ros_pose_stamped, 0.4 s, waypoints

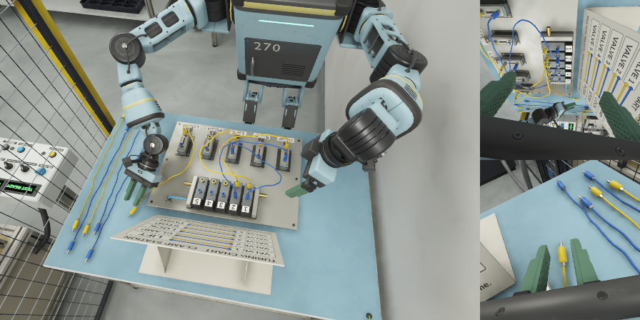R 649 -435 54, 78 -31 -55, -36 -93 1, 28. L 619 74 346, -9 -37 -93, 97 -25 1, 110. Base. Camera 943 -26 911, -51 -7 -86, -15 99 1
right_pose: {position: {x: 0.6486, y: -0.4348, z: 0.0540}, orientation: {x: 0.865, y: -0.160, z: 0.466, w: 0.091}}
right_gripper: {position: 0.0284}
left_pose: {position: {x: 0.6187, y: 0.0745, z: 0.3462}, orientation: {x: 0.777, y: 0.599, z: -0.150, w: 0.122}}
left_gripper: {position: 0.1096}
base: {forward: 0.0000, left: 0.0000, turn_left: 0.000}

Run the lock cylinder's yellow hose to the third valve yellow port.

right_pose: {position: {x: 0.6648, y: -0.4377, z: 0.0046}, orientation: {x: 0.863, y: -0.172, z: 0.465, w: 0.098}}
left_pose: {position: {x: 0.6189, y: 0.0745, z: 0.3460}, orientation: {x: 0.777, y: 0.599, z: -0.150, w: 0.122}}
base: {forward: 0.0000, left: -0.0001, turn_left: 0.000}
